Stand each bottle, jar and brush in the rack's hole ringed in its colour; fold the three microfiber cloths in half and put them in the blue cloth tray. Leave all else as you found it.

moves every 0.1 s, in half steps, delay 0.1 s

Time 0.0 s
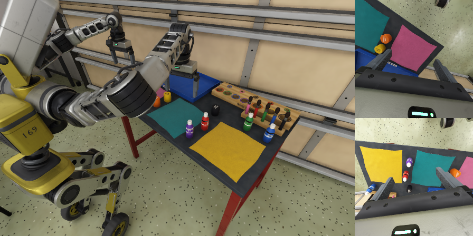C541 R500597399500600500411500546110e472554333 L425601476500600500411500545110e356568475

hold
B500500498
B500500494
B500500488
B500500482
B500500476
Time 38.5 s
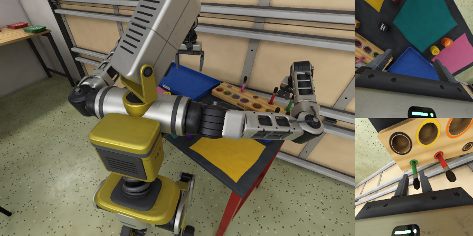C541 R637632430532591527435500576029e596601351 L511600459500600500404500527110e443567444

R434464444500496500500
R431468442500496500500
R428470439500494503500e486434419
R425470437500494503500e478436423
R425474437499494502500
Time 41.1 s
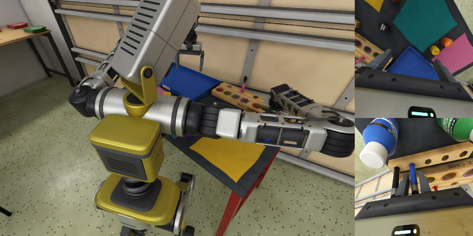C541 R613647411530591530429500571025e593582324 L511600459500600500404500527110e443567444

R500500500500500500496
hold
R500500500500500500496
hold
R499500502500500500496
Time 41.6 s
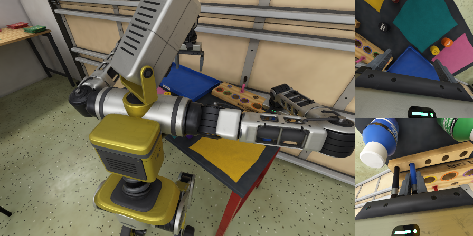C541 R613647411530591530429500571014e593582324 L511600459500600500404500527110e444567444

hold
R500498500500500500496
R500498500500500500505
hold
hold
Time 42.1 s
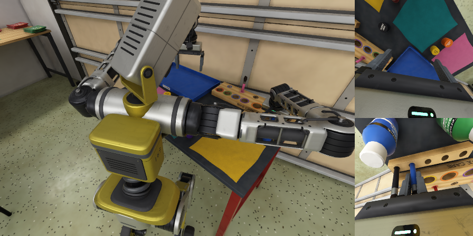C541 R613647412530591530429500571014e593582325 L511600459500600500404500527110e444567444

hold
R500488500
R500474500
R498462499
R500456500
R497454503
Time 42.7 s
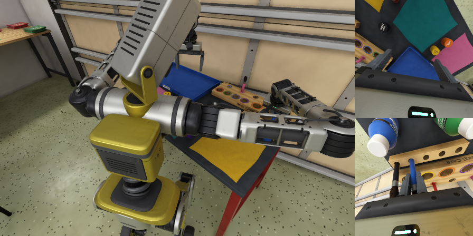C541 R613640412530591530429500571014e592581324 L511600459500600500404500527110e444567444

R494456513500498500500
R479468539500494500500
R467484563500492500500
R459498580500490500500
R455502584500488500500
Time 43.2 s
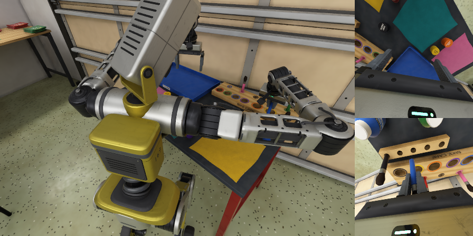C541 R606633424528591532425500566014e596591335 L511600459500600500404500527110e444567444

R455504584500488500500e505556589
R456504583501488498500
R456502583501488498500
R454502582500486500500
R453500583500486500500
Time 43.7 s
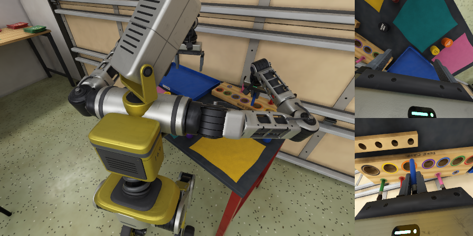C541 R595634444524591534419500558014e595602355 L511601459500600500404500527110e443567444

R452500585503488500500
R451500586503488500500
R452500585500488500500
R454500586500488500500
R459498585501488498500
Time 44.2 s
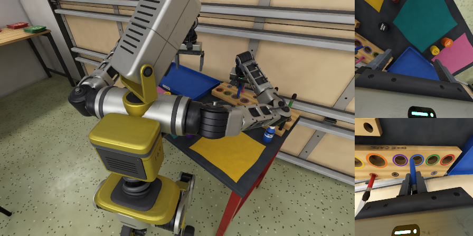C541 R582634467520591537412500548014e588608378 L511600459500600500404500527110e443567444

R471500587501488498500
R485502588502488501500
R502504589502490501500
R513502585503492500500
R518502574501494498500
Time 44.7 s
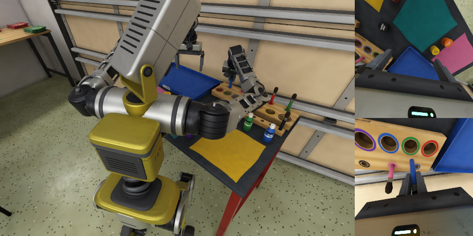C541 R577634490516591539408499539014e575605398 L511600459500600500404500527110e443567444

R517506558501494498500
R512514536
R509522515
R505516504
hold
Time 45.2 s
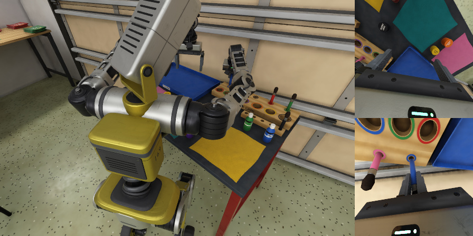C541 R580638501515591540407500536014e564600409 L511600459500600500404500527110e443567444

hold
hold
R503504500
R504510501
R502518501
R500522500
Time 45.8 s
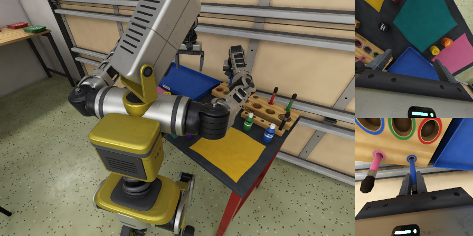C541 R581639501515591540407500536014e564600409 L511600459500600500404500527110e443567444

R500524500
R503524500
R500522500
R498518499
R498512499
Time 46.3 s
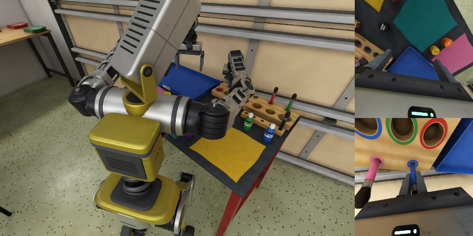C541 R581645501515591540407500536014e564604408 L511600459500600500404500527110e443567444

R501504498
hold
hold
R500500500500500500515
hold
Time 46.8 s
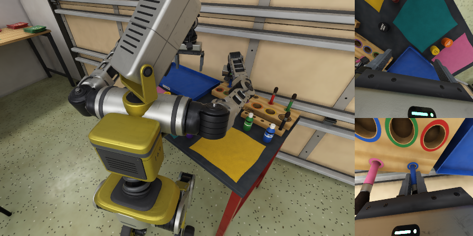C541 R581646501515590540407500536014e564604408 L511600459500600500404500527110e443567444

hold
hold
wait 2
R499488494
R496472489e520492488
R492456481
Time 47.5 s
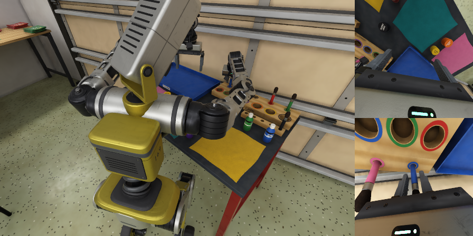C541 R581644500515591540407500536029e564604408 L511601459500600500404500527110e443567444

R492448475
R490442474
R490442471
R498444455500502500500
R509452435500506500500
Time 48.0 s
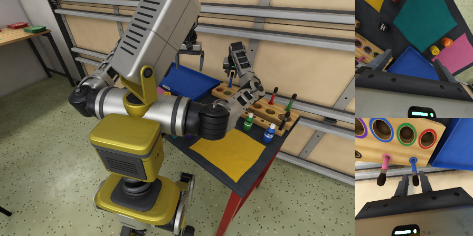C541 R578630493515590540407500536029e571601403 L511600459500600500404500527110e443567444

R523470418499510502500
R532486407499512502500
R535494400499512502500e555508416
R535494397499512502500
R534492394497512500500
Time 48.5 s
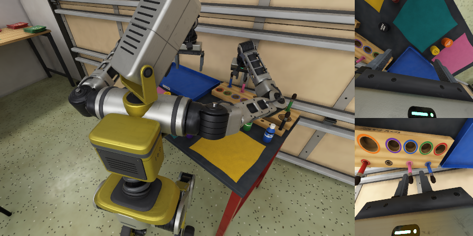C541 R586623467519590539411499546029e588603381 L511600459500600500404500527110e443567444

R534494394497512500500
R536494395499512502500
R538494399499512502500
R537494401499512502500
R533492398499512502500
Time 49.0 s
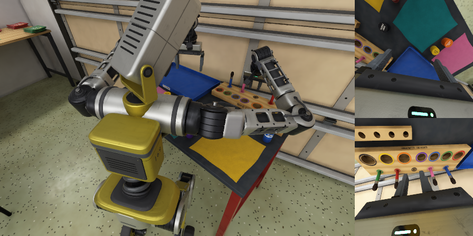C541 R595621442523590536416500554029e595601360 L511600459500600500404500527110e443567444

R536490395500514500500
R536490395500514500500
R535490400499512502500e476424383
R534490401499512502500e464426391
R535492402497512500500
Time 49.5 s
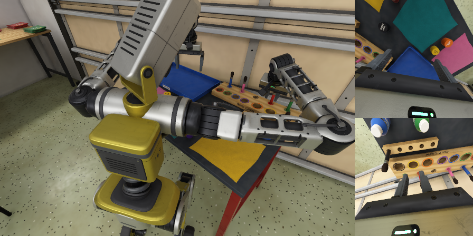C541 R604619414527590533423499564029e594585328 L511601459500600500404500527110e443567444

R538498405500512500500
R537524429500510500500
R534546461500506500500
R529562493
R524566512
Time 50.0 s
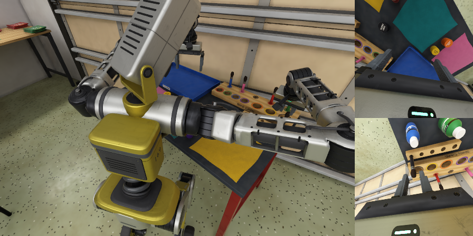C541 R614625396529590531429499570029e584572309 L511600459500600500404500527110e443567444

R520562519
R519556518500502500500
R515546517
R513536513
R511532512
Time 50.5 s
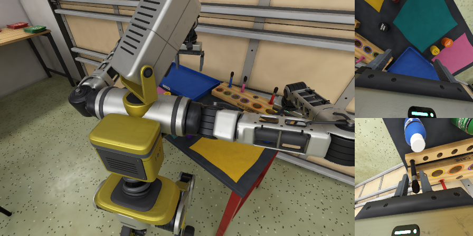C541 R618639401529591530429499571029e588575315 L511600459500600500404500527110e443567444

R511532512
R510528510
R507522508
R505514504
hold
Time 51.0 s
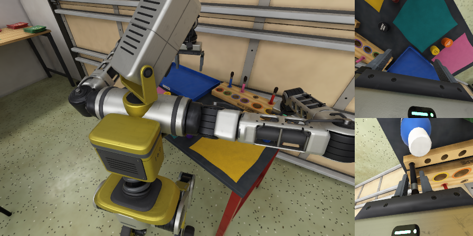C541 R621647404529591530429499571029e590578318 L511600459500600500404500527110e443567444

R500500500
hold
R500498500500500500496
hold
R500500500500500500496
hold
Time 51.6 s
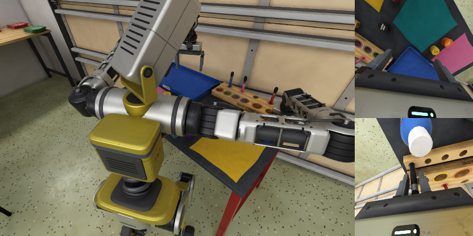C541 R621647404530591530429499571025e590579319 L511600459500600500404500527110e443567444

R500500500500500500496
hold
R500500500500500500496
hold
R500500500500500500496
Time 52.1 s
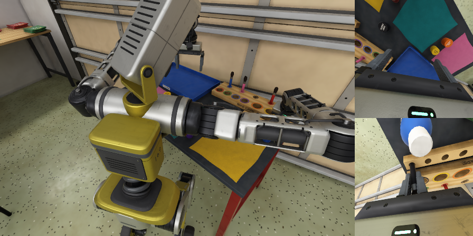C541 R621647404530591530429499571014e590579319 L511600459500600500404500527110e443567444

hold
R500500500500500500496
R500500500500500500505
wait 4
R499486502
R499472502
R499464502
R499460502
R499454504
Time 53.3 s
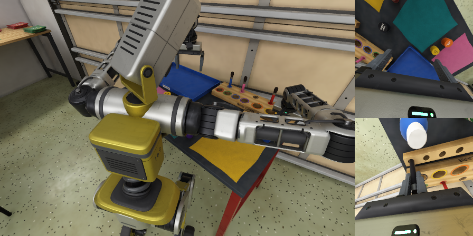C541 R621642404530591530429499571014e590578318 L511600459500600500404500527110e443567444

R497454513
R489470540500498500500
R477488566498496499500
R472498583498496499500
R469500586500496500500
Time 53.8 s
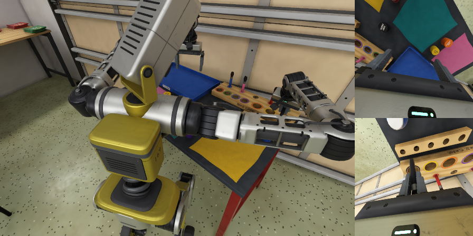C541 R618633412529591530428500570014e593582324 L511600459500600500404500527110e443567444

R472502588500496500500
R474504589501496498500
R471506593501496498500e503546595
R471504593500496500500
R480504595500496500500
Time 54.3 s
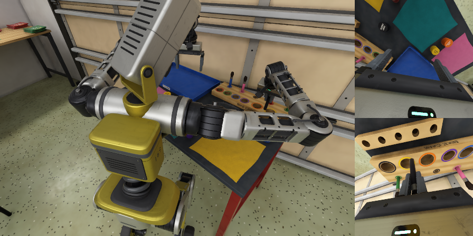C541 R610634436528591531426500567014e597598348 L511601459500600500404500527110e443567444

R493506592
R507502590501496498500
R519500585
R522502574
R521508560501498498500
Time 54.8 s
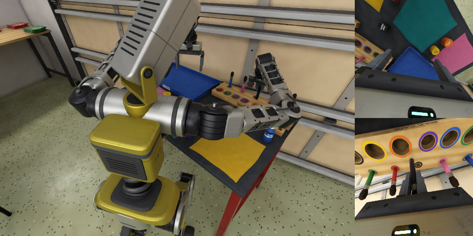C541 R609635460527591532424500565014e591603373 L511600459500600500404500527110e444567444

R513514539
R506518518
R505514504
hold
hold
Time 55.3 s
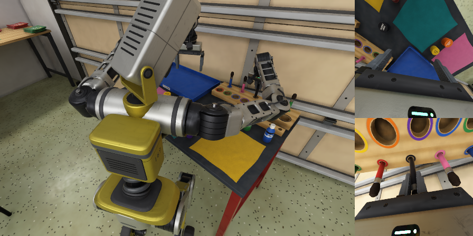C541 R612638470527591532423500564014e587604382 L511600459500600500404500527110e444568444

R500500500
hold
R500504500
R501508498
R503514500
R503520500
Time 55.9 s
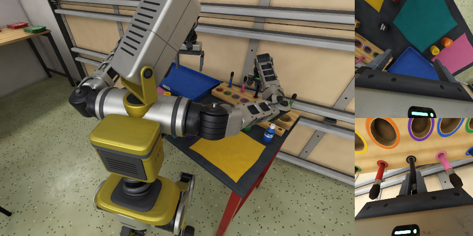C541 R612639469527591532423500564014e587604382 L511600459500600500404500527110e444568444

R500524500
R501524498
R501522498
R500520500
hold
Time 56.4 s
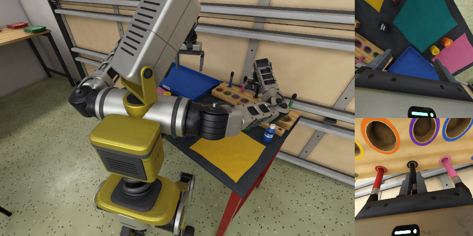C541 R613645469527591532423500564014e587607381 L511600459500600500404500527110e444568444

hold
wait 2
R500502500500500500515
hold
R500502500
hold
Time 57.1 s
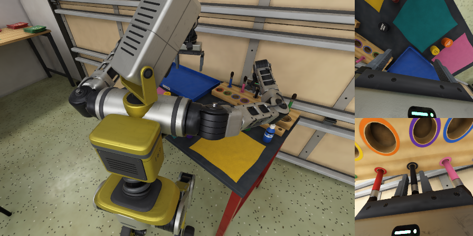C541 R613646469527591532423500564029e587607381 L511600459500600500404500527110e444568444

hold
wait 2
R497488495500500500534 L487500503e485492506
R493474489 L472502506500498500500e467484509
R487458484 L456504510500494500500e448478510
R484450479 L443504513500494500500e439484512
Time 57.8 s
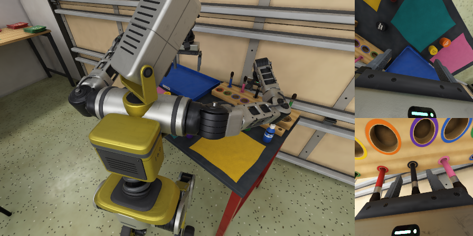C541 R611643468527591532423500564063e588606380 L507601459500600500403500526110e440566445

R482442478 L428504516500494500500e426496518
R475444477499500502500 L418506519500492500500e418504519
R460450476497500503500 L412508519500490500500e415508513
R446460472495498503500 L410508519499490502500e414510508
R428478468492496507500 L407508520499492502500
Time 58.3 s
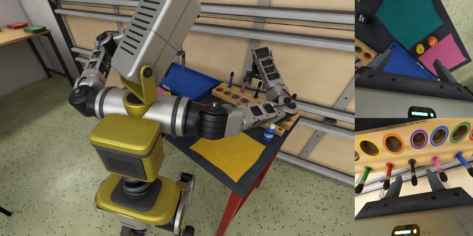C541 R602628460526591531423500564063e591602376 L484603465500600501402500518110e415565449

R414494469491496508500 L406510521500492500500
R404506469489496507500 L405510518500490500500
R400510468489496507500e497504507 L405506516499490502500e417502482
R397510465490496510500e495502509 L404506517499492502500e418492474
R398510464490496510500e497492510 L404504520500492500500e420500471
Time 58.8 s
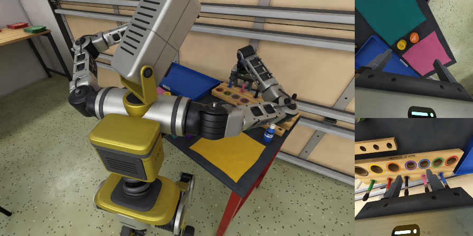C541 R580628452520595525421501561063e591603375 L461605469500600500401500510110e396568447

R398510464490496510500e497484513 L406506521500490500500e427512472
R403512468488496508500e497476516 L406506521499490502500e433516471
R412522472490496510500e495480519 L407506520499490502500
R422534475491496508500e492498519 L408508518500492500500
R443546482493498505500 L409508517500492500500
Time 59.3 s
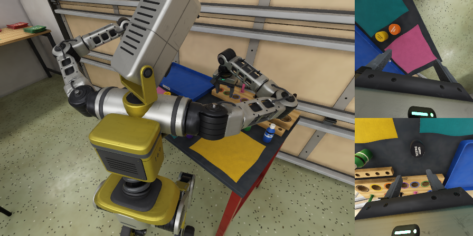C541 R555632444512598517419500558063e590599379 L435607474501600500400501502110e377571439

R463552488496498505500 L409506517500490500500
R481554495 L411508515499490502500
R490550500499500502500 L415506513500492503500e460510467
R494546501 L426506512502492501500e467506471
R498544499 L439504512500494500500
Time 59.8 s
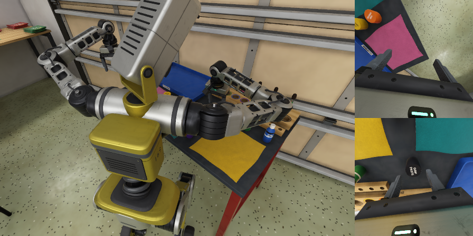C541 R547645442510598514418500558063e588604380 L411608478500600500400500494110e364576430

R501538498 L457502512500496500500
R502528501 L472500509
R500516500 L486500504
R500506500
hold
